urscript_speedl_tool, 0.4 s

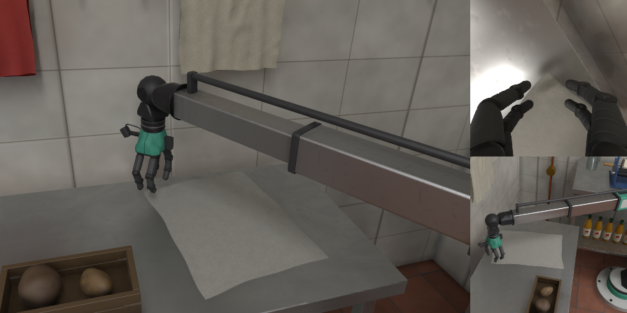R -184 586 985, -3 100 1, 30 0 95, 54, tips 18 -35 146, 18 35 147, -18 35 147, -18 -35 147. Camera 1350, 2 46 89, 100 -5 0

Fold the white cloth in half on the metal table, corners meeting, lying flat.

speedl(in_tool([0.016, -0.003, 0.001, 0.00, 0.00, -0.04]), a=5)
rq_move(145)
set_thumb([0.000, 0.000, 0.000])
set_index([0.000, 0.000, 0.000])
set_middle([0.000, 0.000, 0.000])
set_ring([0.000, 0.000, 0.000])
